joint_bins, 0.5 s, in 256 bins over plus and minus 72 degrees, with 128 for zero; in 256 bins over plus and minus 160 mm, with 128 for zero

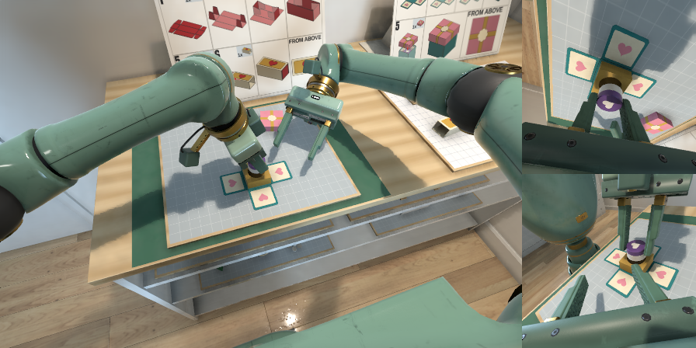R joints 81 38 -89 59 -83 128 -160, 465 -196 69, -63 66 -41, 72 69 0, 67. L joints 80 5 -77 90 99 -93 25, 461 -113 67, 5 -37 -93, 99 12 0, 35. Torso joints 289. Base. Camera 155 -22 464, 55 -18 -82, -31 -95 0

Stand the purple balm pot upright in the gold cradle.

128 128 128 128 128 128 128 154 127 128 128 128 126 129 127 68 128 128 128 128
